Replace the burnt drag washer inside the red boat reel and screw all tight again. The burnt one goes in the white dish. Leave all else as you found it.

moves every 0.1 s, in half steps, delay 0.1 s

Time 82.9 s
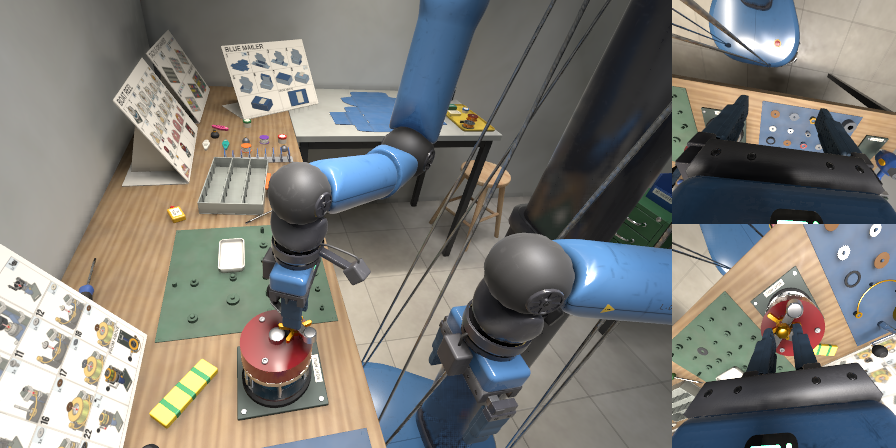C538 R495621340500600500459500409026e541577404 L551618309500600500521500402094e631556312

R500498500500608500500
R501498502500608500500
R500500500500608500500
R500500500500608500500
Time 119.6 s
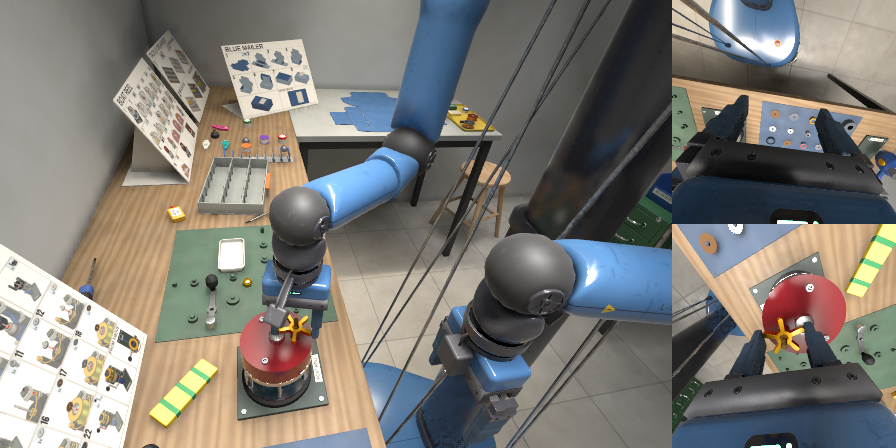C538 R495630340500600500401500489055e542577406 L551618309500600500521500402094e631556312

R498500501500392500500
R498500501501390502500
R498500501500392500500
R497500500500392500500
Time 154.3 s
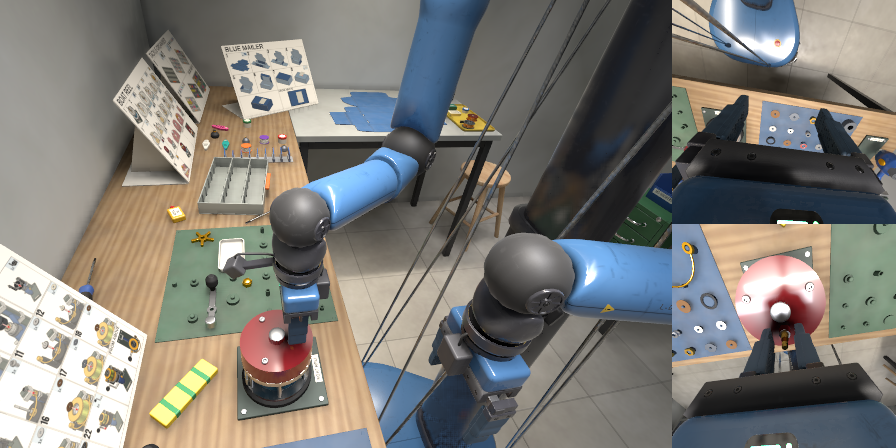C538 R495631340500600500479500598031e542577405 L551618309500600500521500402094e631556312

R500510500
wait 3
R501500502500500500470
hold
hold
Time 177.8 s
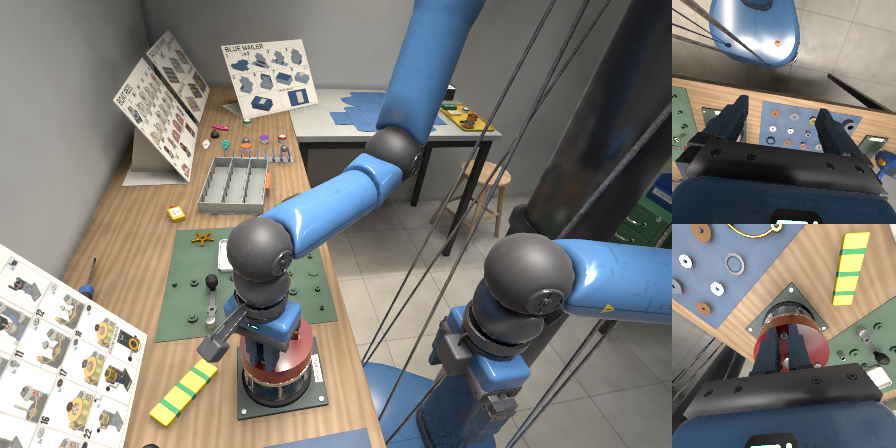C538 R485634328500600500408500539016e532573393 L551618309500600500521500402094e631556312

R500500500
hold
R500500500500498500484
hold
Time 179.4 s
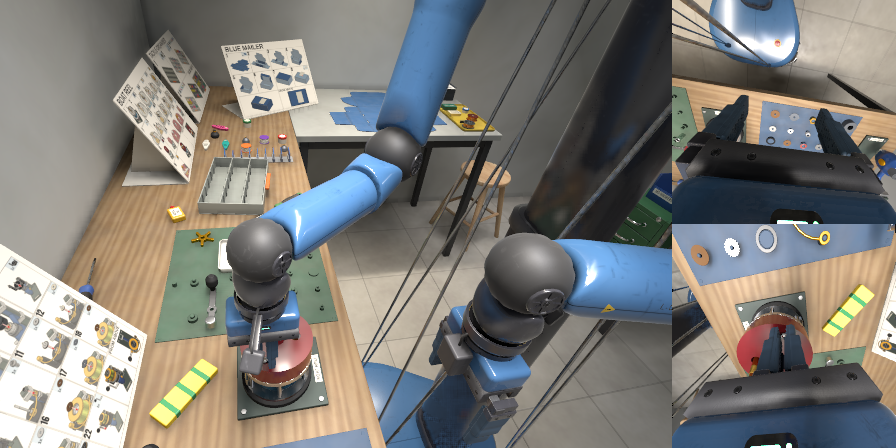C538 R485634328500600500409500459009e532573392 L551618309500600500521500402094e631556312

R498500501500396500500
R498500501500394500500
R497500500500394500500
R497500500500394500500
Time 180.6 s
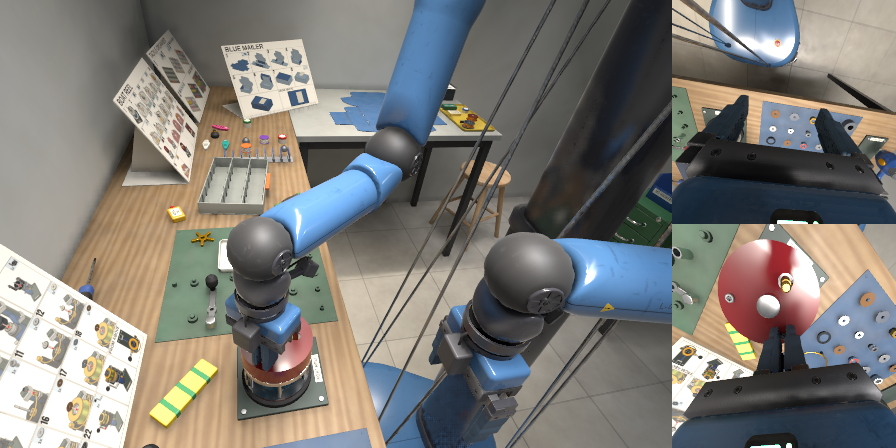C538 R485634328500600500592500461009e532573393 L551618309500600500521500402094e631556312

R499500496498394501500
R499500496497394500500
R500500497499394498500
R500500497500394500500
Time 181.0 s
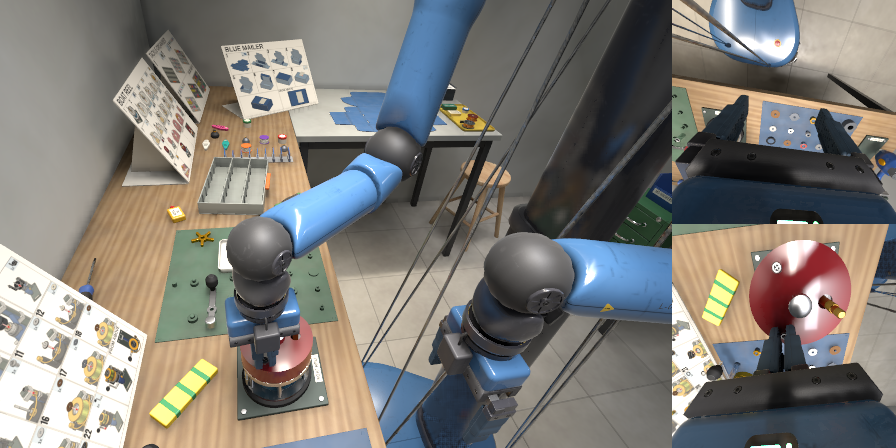C538 R485634328500600500592500539009e532573392 L551618309500600500521500402094e631556312

R500500497500394500500
R500500497500394500500
R500500497500394500500
R502500499499394498500
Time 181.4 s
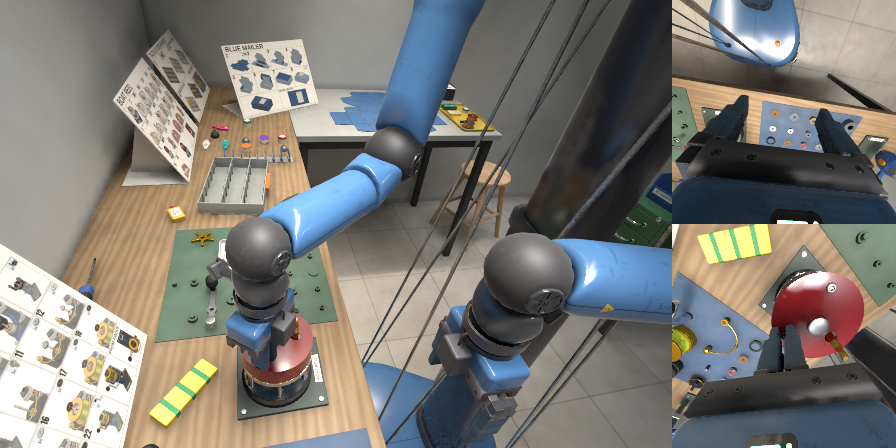C538 R484634328500600501535500594009e532573392 L551618309500600500521500402094e631556312

R502500499499394498500
R502500499500394500500
R502500499500410500500
R502500499500438500500
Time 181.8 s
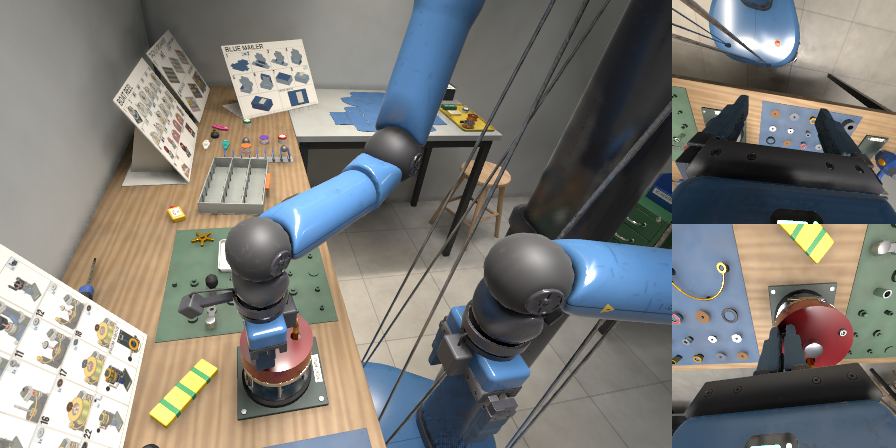C538 R484634328500600500457500590009e532573392 L551618309500600500521500402094e631556312

R502500499500466500500
R502500499500486500500
hold
hold
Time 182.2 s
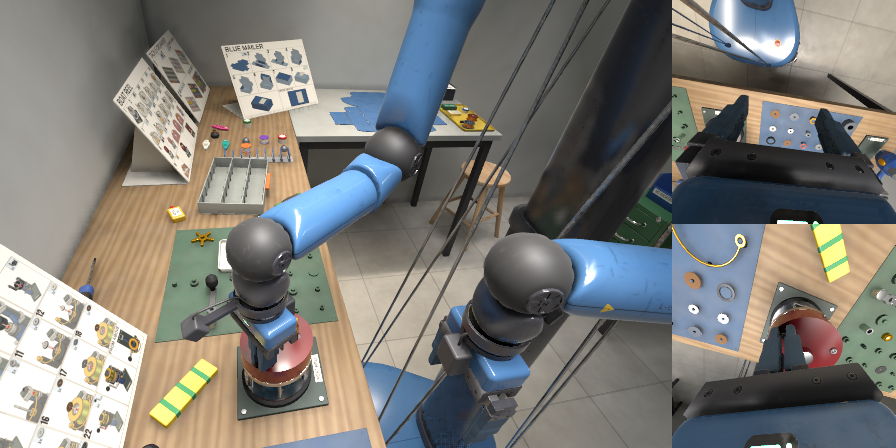C538 R484634328500600500431500572009e532573392 L551618309500600500521500402094e631556312

R500500500499500498515
R501500502499500498507
R501500502500502500500
hold
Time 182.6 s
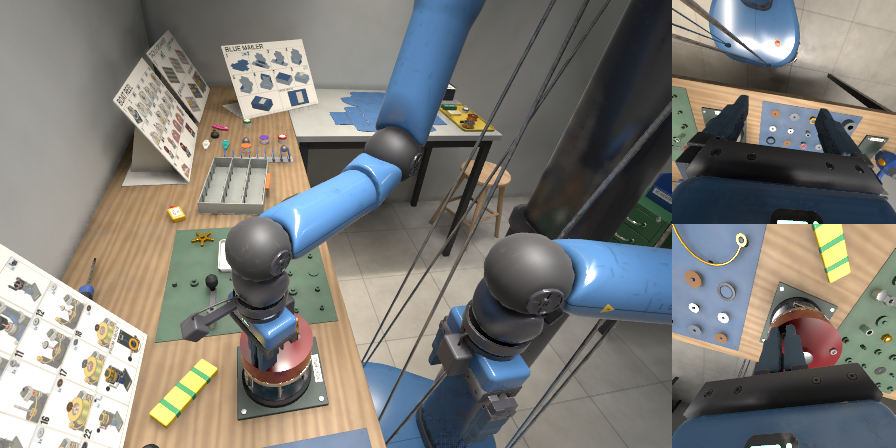C538 R484634328500600500430500572009e532573392 L551618309500600500521500402094e631556312

R500500500500504500500
R500500500500516500500
R499500498500534500500
R500500500500564500500
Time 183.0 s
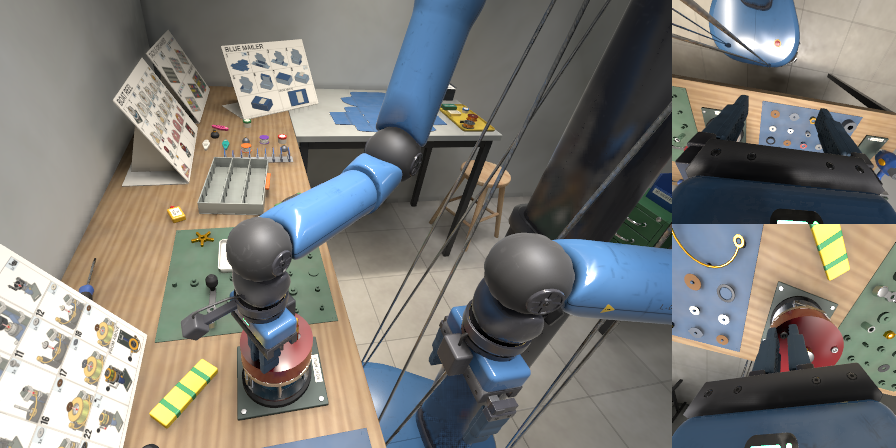C538 R485634328500600500438500578016e532573392 L551618309500600500521500402094e631556312

R500498500500592500500
R500498500500602500500
R500500500500606500500
R500500500500606500500
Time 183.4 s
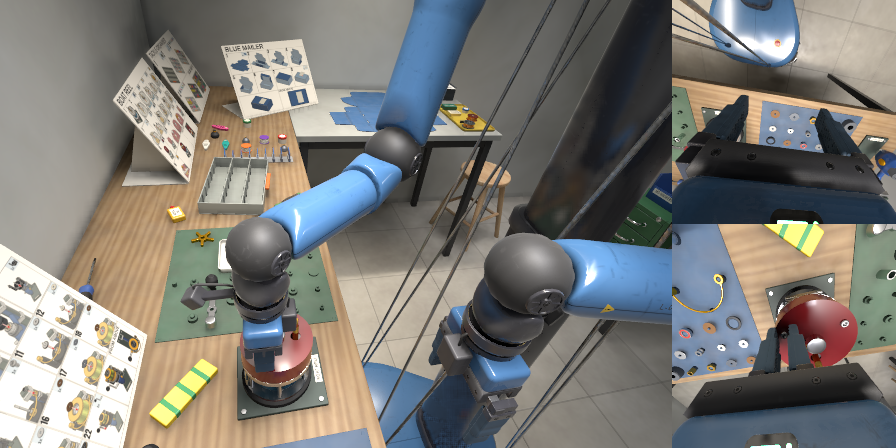C538 R485634328500600500491500600016e532573392 L551618309500600500521500402094e631556312

R500500500500606500500
R500500500500606500500
R500500500500606500500
R500498500500606500500
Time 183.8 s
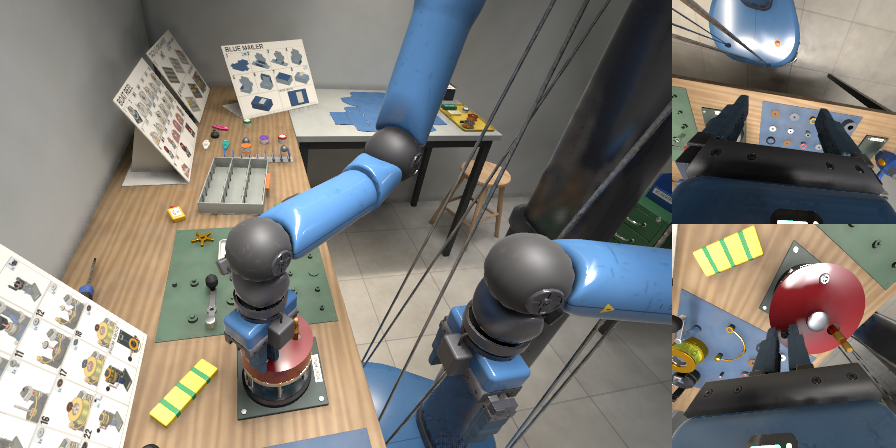C538 R485634328500600500566500575016e532573392 L551618309500600500521500402094e631556312

R500498500500606500500
R500500500500606500500
R500500500500606500500
R500500500500606500500
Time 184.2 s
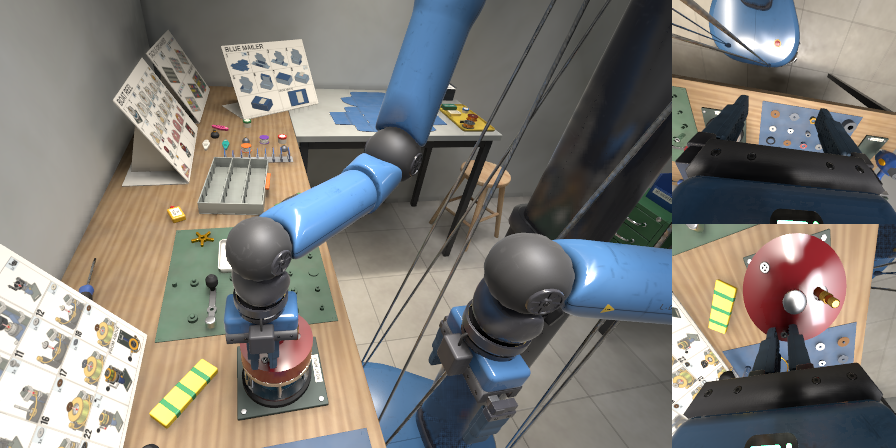C538 R484634328500600500600500494016e532573392 L551618309500600500521500402094e631556312

R500500500500606500500
R500500500500606500500
R500500500500604500500
R501500502500604500500
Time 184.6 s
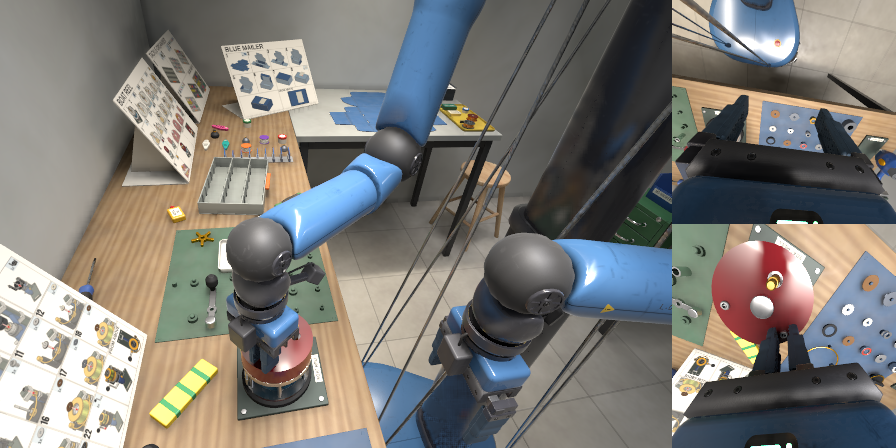C538 R484634328500600500572500430016e532573392 L551618309500600500521500402094e631556312

R501498502500606500500
R500498500500606500500
R500500500500606500500
R500500500500606500500
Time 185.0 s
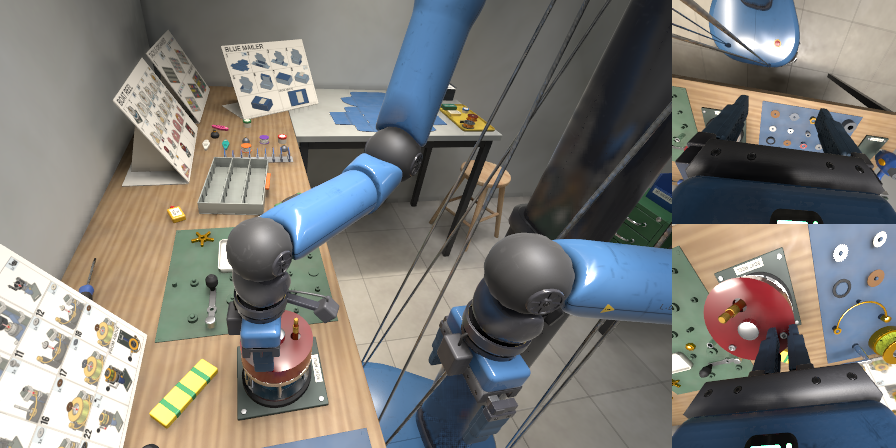C538 R485634328500600500490500401016e532573392 L551618309500600500521500402094e631556312

R500500500500606500500
R500500500498606501500
R500500500498606501500
R500500500500606500500
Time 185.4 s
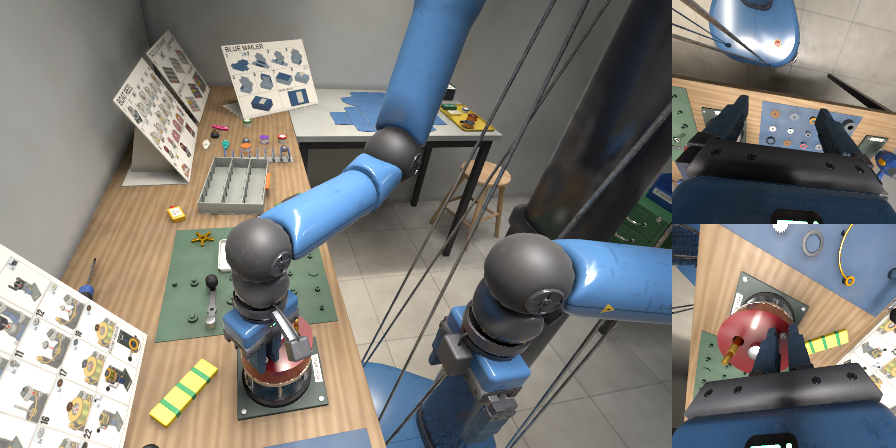C538 R485634328500600500421500439016e532573392 L551618309500600500521500402094e631556312

R500498500500606500500
R500498500500606500500
R500500500500602500500
R500500500500576500500
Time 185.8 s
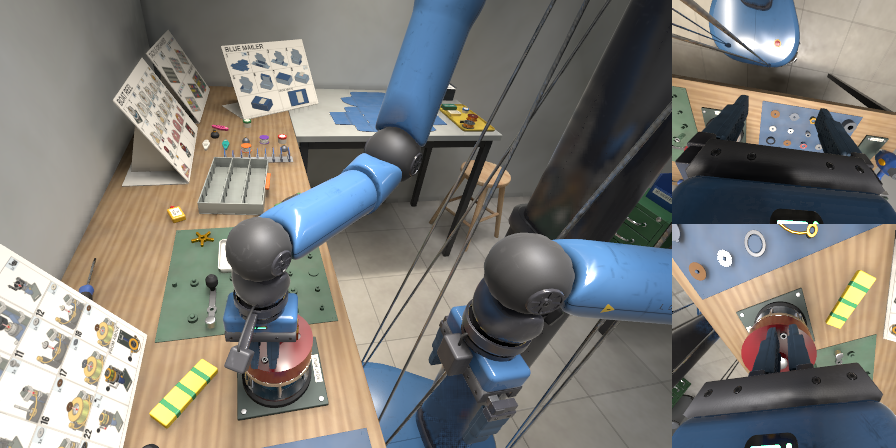C538 R485634328500600500401500514016e532573392 L551618309500600500521500402094e631556312

R500500500500548500500
R500500500500522500500
R500500500500506500500
hold
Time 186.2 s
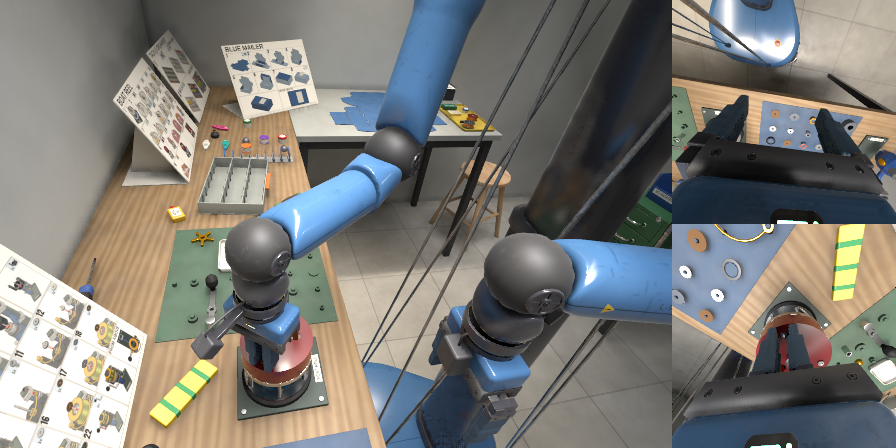C538 R484634328500600500410500544016e532573392 L551618309500600500521500402094e631556312

R500498500500500500484
hold
hold
hold
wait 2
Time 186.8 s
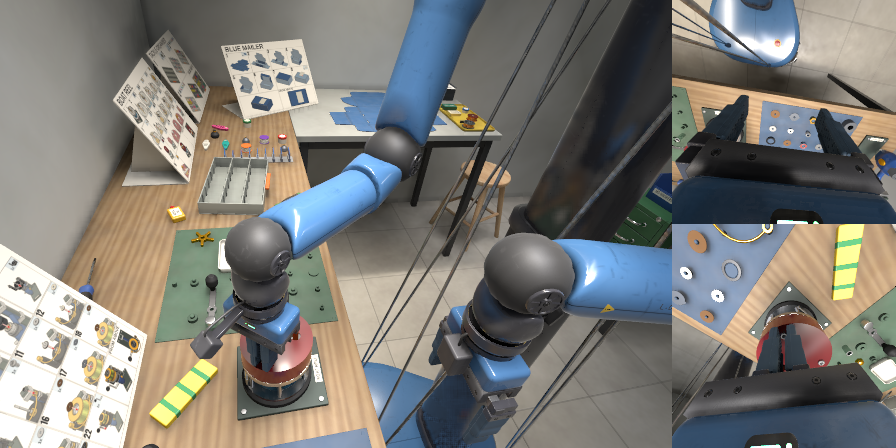C538 R485634328500600500410500544010e532573392 L551618309500600500521500402094e631556312

R500500500500498500500
R500500500500484500500
R500500500500466500500
R500500500500436500500
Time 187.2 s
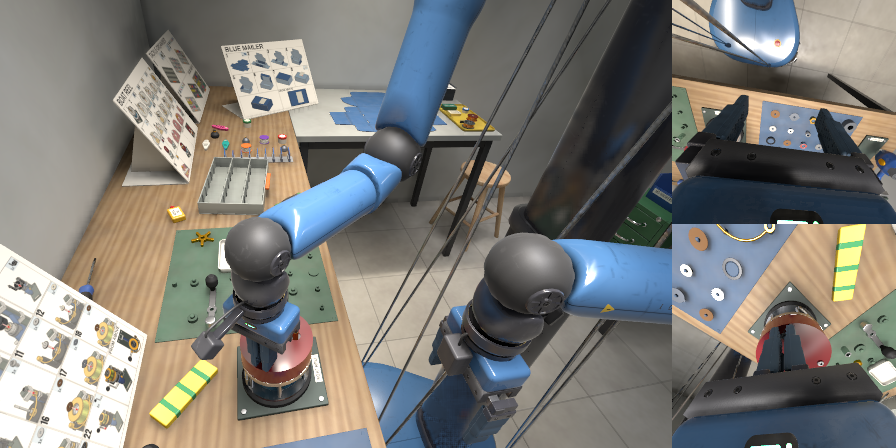C538 R485634328501600500407500536009e531573392 L551618309500600500521500402094e631556312

R500500500498408501500
R500500500500396500500
R500500500500394500500
R498500501500394500500
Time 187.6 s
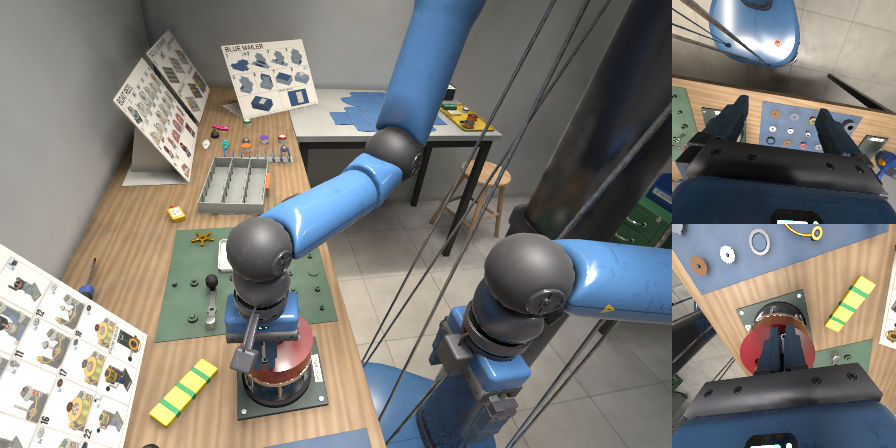C538 R485634328500600500402500479009e532573392 L551618309500600500521500402094e631556312

R498500501500394500500
R498500501500394500500
R497500500500394500500
R497500500500394500500
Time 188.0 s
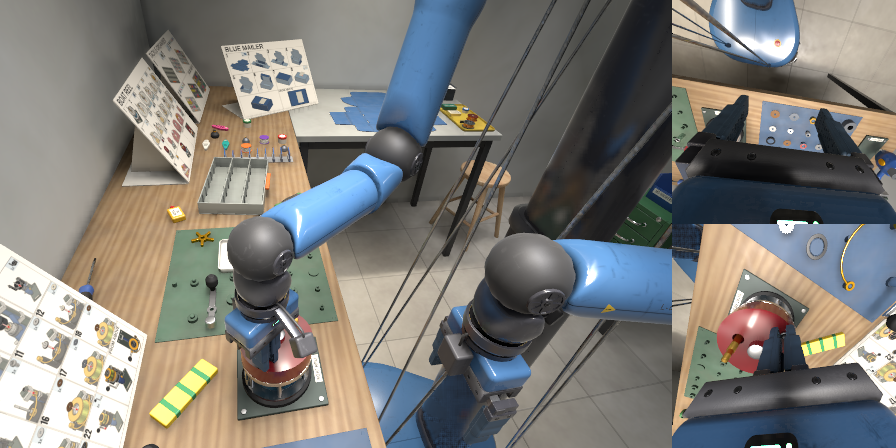C538 R485634328500600500457500410009e532573393 L551618309500600500521500402094e631556312

R497500500500396500500
R497500500500396500500
R497500500500394500500
R498500497500394500500
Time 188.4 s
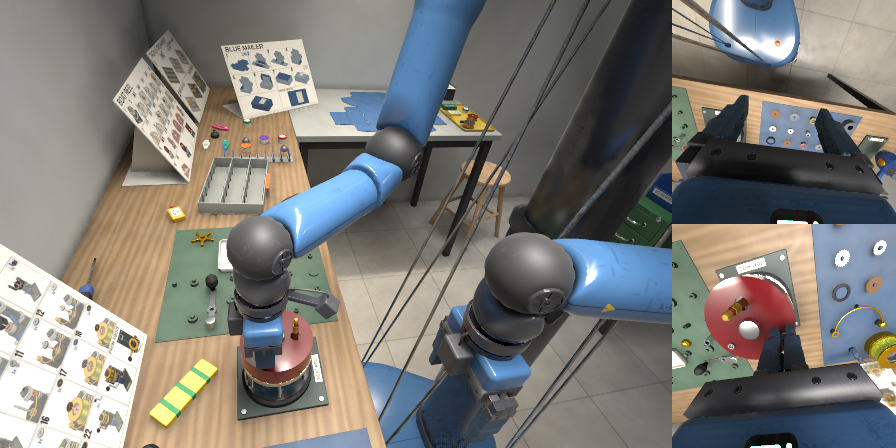C538 R485633328501600500525500403009e532573393 L551618309500600500521500402094e631556312

R498500497500394500500
R498500497498394501500
R498500497498394501500
R498500497498394501500
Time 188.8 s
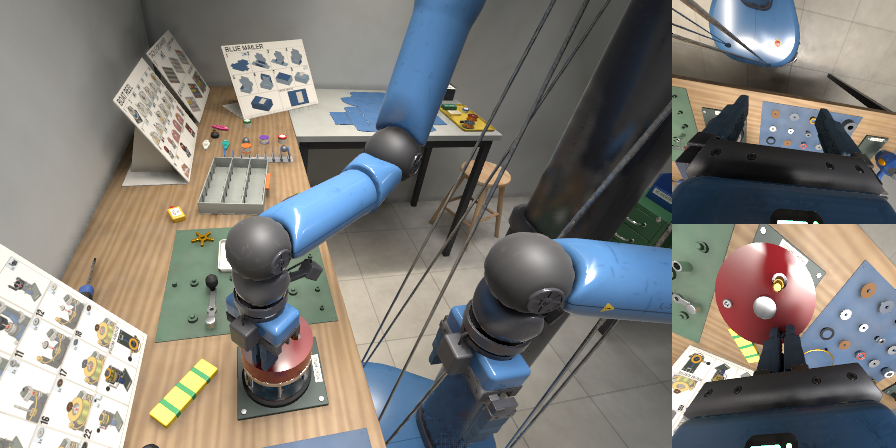C538 R485633328501600500592500461009e532573392 L551618309500600500521500402094e631556312

R499500496500394500500
R499500496500394500500
R500500497498394501500
R500500497497394500500
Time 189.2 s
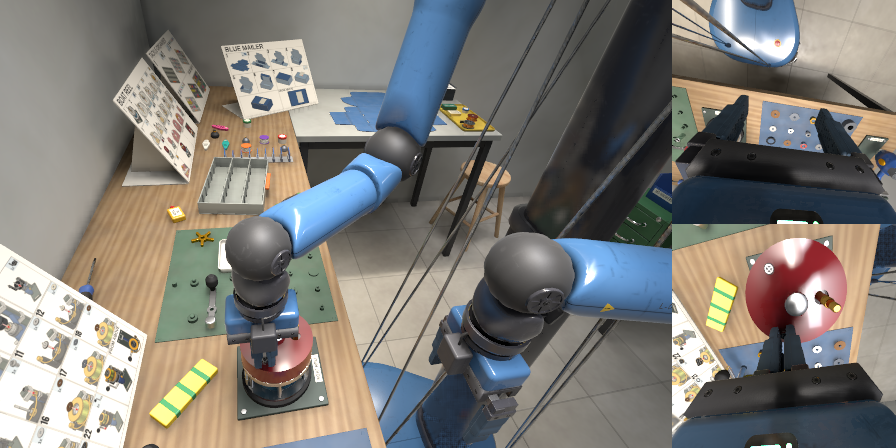C538 R485633328500600501595499530009e532573392 L551618309500600500521500402094e631556312

R500500497500394500500
R500500497500394500500
R500500497500394500500
R500500497499394498500
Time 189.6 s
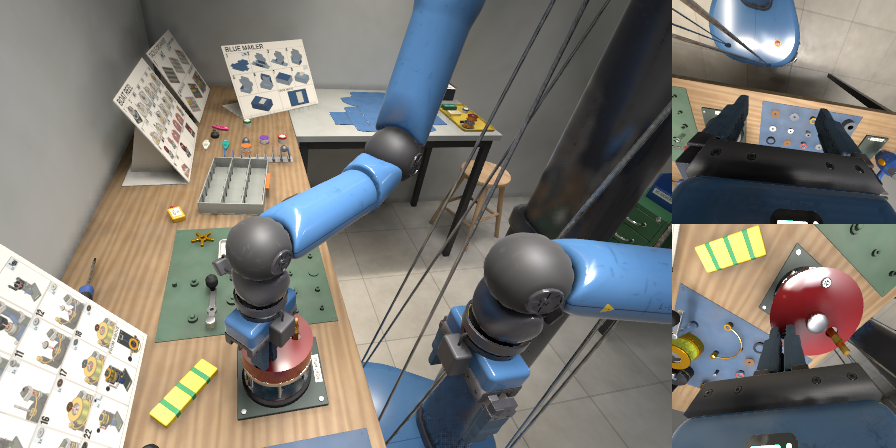C538 R484633328500600500544500590009e532573392 L551618309500600500521500402094e631556312

R502500499499394498500
R502500499500394500500
R502500499500400500500
R502500499499422498500
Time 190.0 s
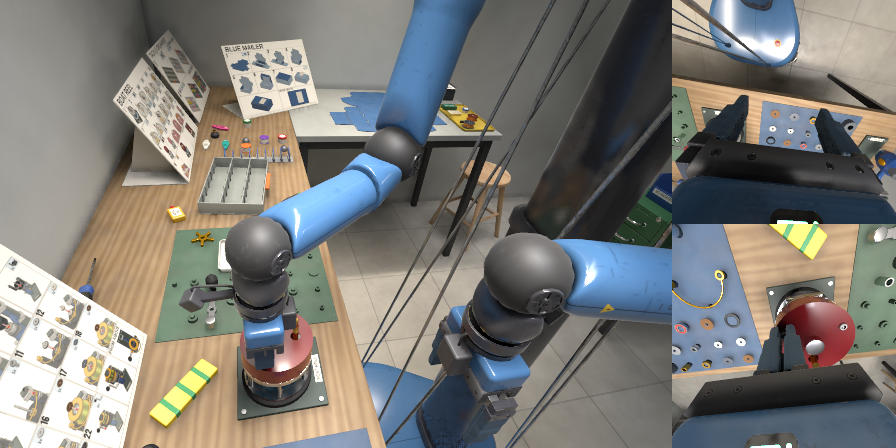C538 R484633328500600500466500594009e532573392 L551618309500600500521500402094e631556312

R502500499500452500500
R502500499500478500500
hold
hold
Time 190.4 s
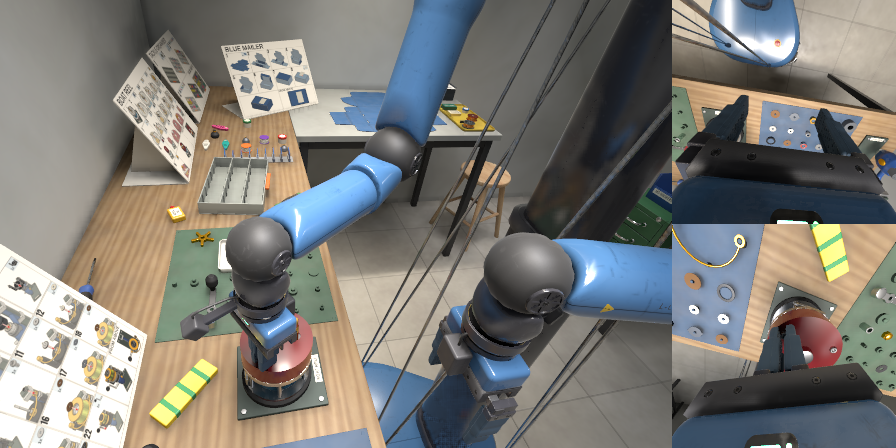C538 R484633328500600500431500573009e532573392 L551618309500600500521500402094e631556312

R500500500500500500514
R500500500500500500507
hold
hold
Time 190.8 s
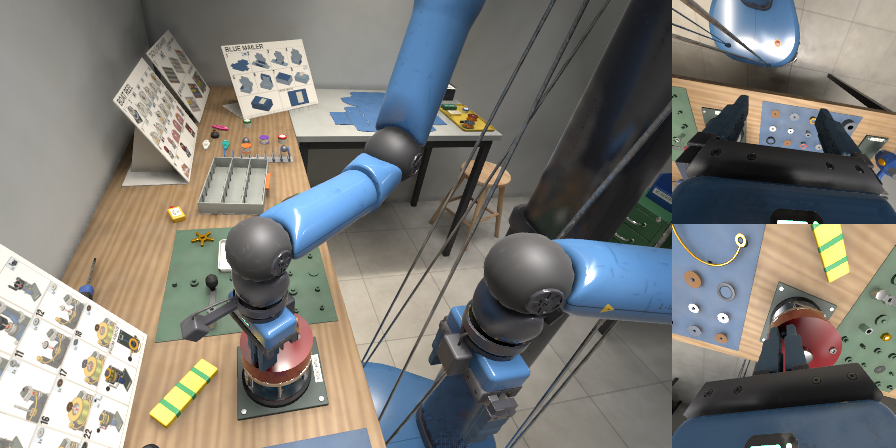C538 R484633328500600500431500572023e532573392 L551618309500600500521500402094e631556312

hold
hold
R500500500500502500500
R500500500500516500500
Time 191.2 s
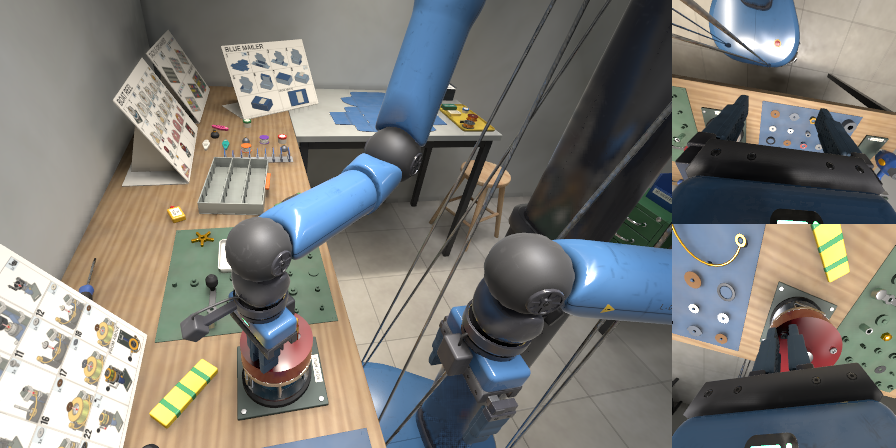C538 R484633328500600500431500573016e532573392 L551618309500600500521500402094e631556312

R500500500500534500500
R500500500500564500500
R500498500500592500500
R500498500498604501500
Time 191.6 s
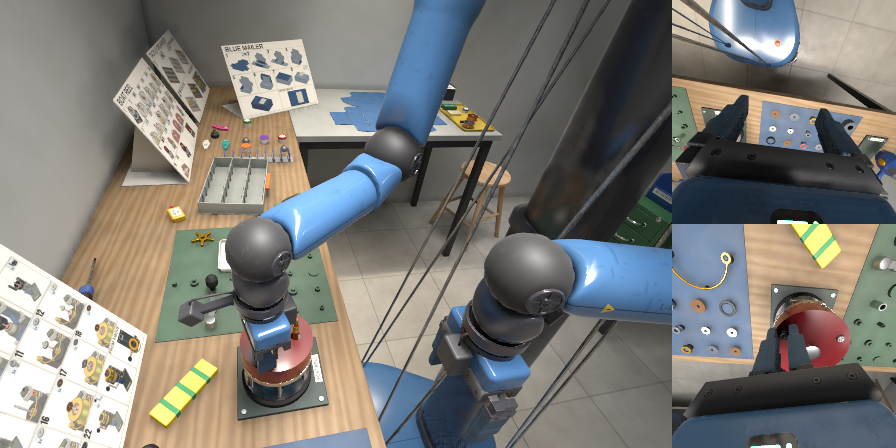C538 R484634328500600501462500593016e532573392 L551618309500600500521500402094e631556312

R500500500498606501500
R501500502500606500500
R501500502500606500500
R500500500500604500500
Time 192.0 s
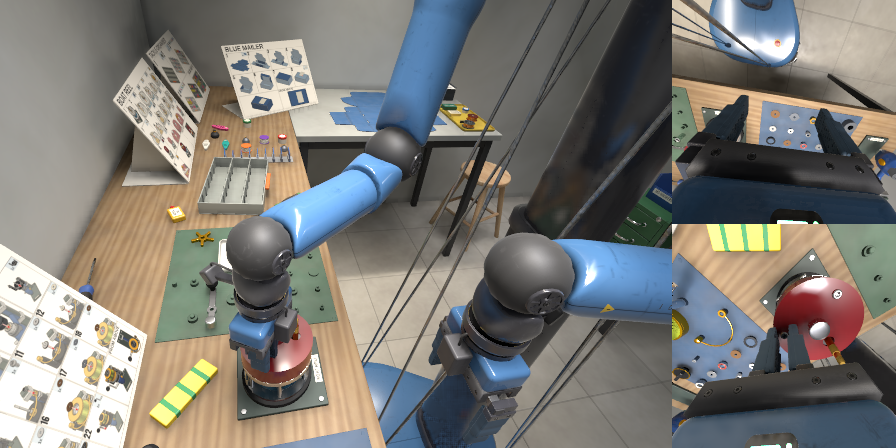C538 R485633328500600500541500591016e532573392 L551618309500600500521500402094e631556312

R500500500500606500500
R500498500500606500500
R500500500500606500500
R500500500500606500500
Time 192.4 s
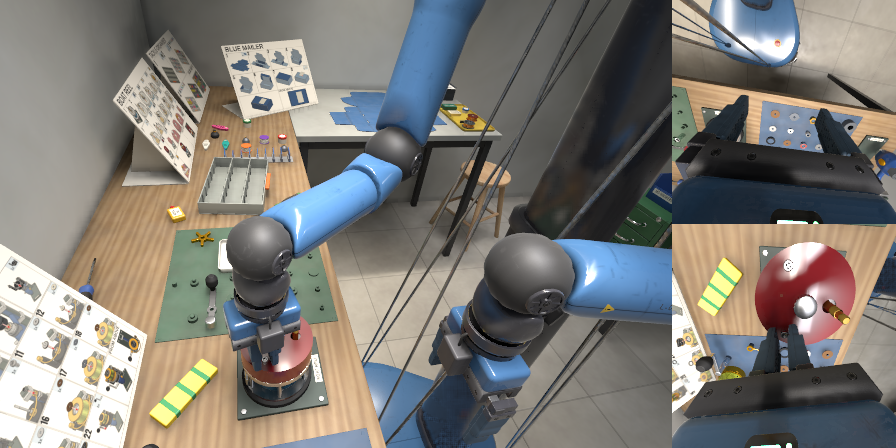C538 R485633328500600500597500524016e532573392 L551618309500600500521500402094e631556312

R500500500500606500500
R500498500500604500500
R500500500500604500500
R500500500500606500500
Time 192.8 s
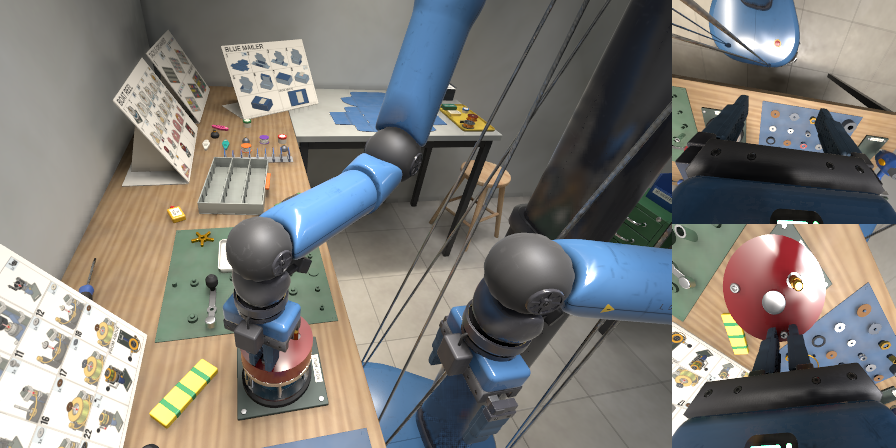C538 R485633328500600500590500456016e532573392 L551618309500600500521500402094e631556312

R500500500500606500500
R500498500500606500500
R500500500500606500500
R500500500498606501500
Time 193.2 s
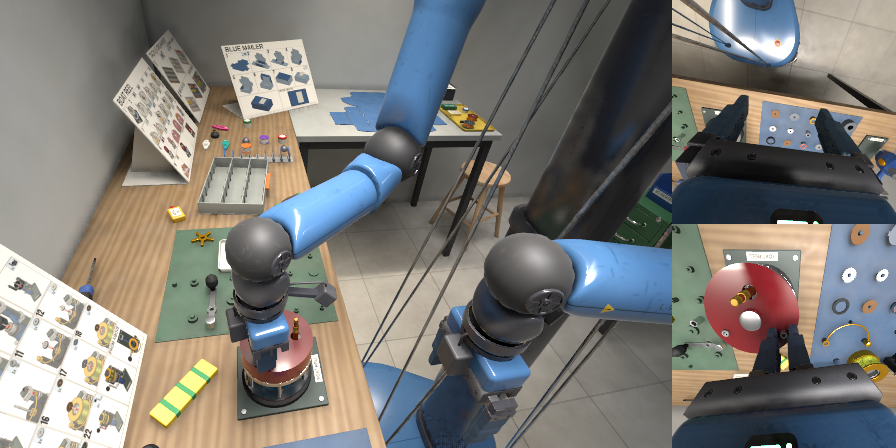C538 R484633328500600501530500405016e532573392 L551618309500600500521500402094e631556312

R500500500498606501500
R500500500500606500500
R500500500500606500500
R500498500500606500500
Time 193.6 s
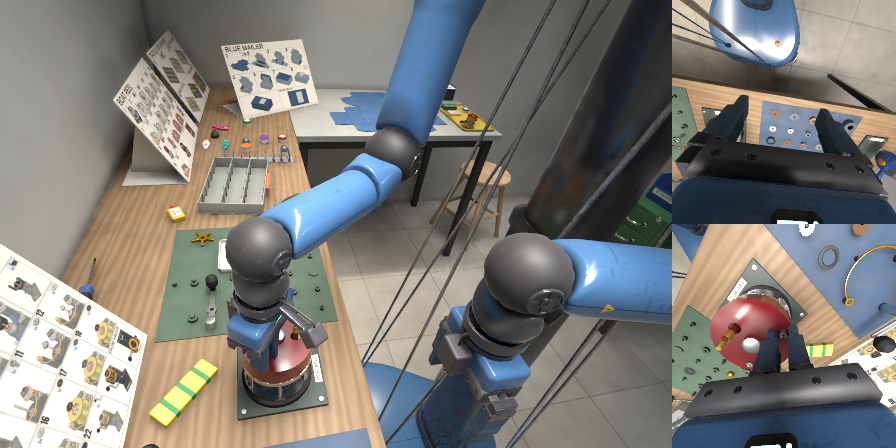C538 R484634328500600500451500413016e532573392 L551618309500600500521500402094e631556312

R500498500500606500500
R500500500500606500500
R501500502500604500500
R500500500498604501500
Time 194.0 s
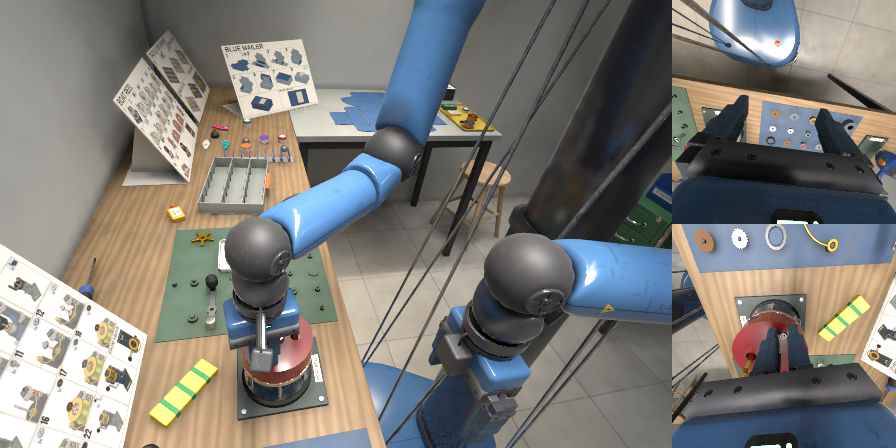C538 R484633328500600500403500475016e531573392 L551618309500600500521500402094e631556312

R500500500498602501500
R500500500500576500500
R500500500500548500500
R500498500500524500500
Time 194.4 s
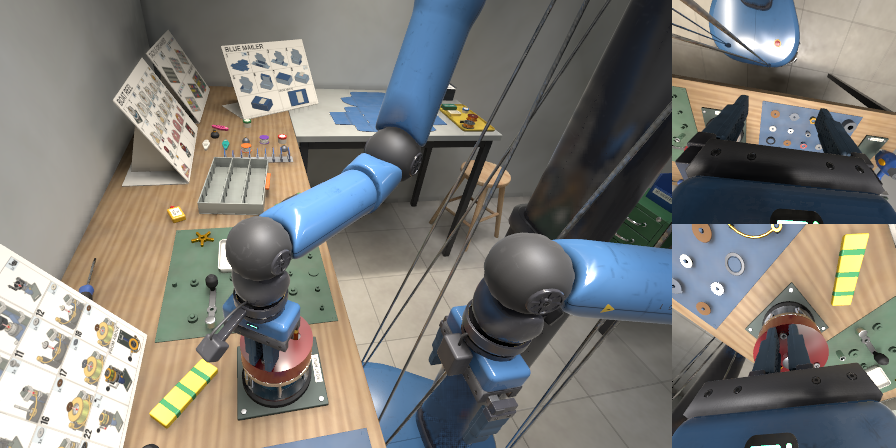C538 R484634328500600500408500539016e532573392 L551618309500600500521500402094e631556312

hold
hold
R502500499500500500484
hold
R500500500
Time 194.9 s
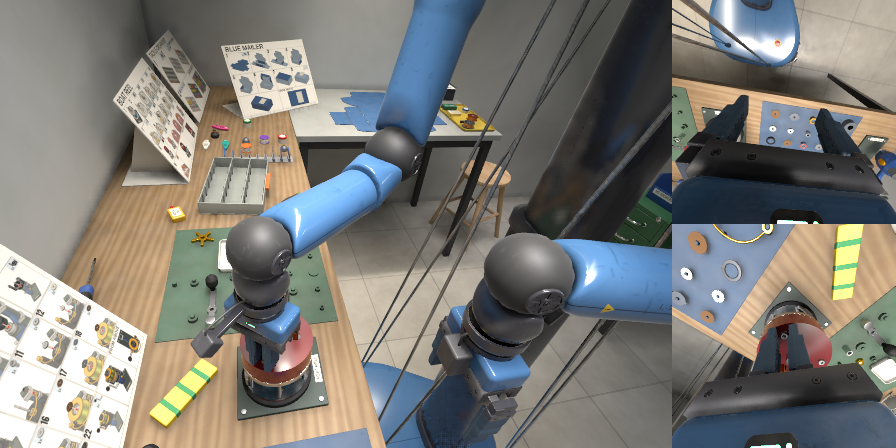C538 R485633328500600500411500545016e532573392 L551618309500600500521500402094e631556312

hold
hold
hold
R500500500500496500500
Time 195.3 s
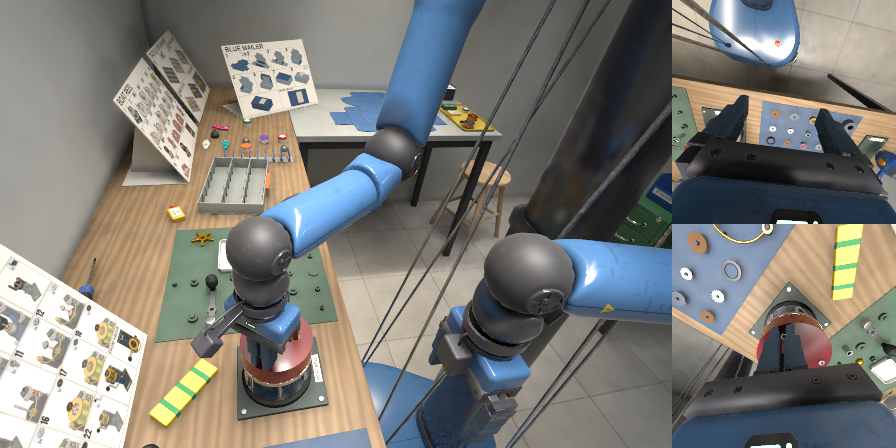C538 R485633328500600500411500545009e532573392 L551618309500600500521500402094e631556312

R500500500500484500500
R500500500500466500500
R500500500500434500500
R500500500500408500500
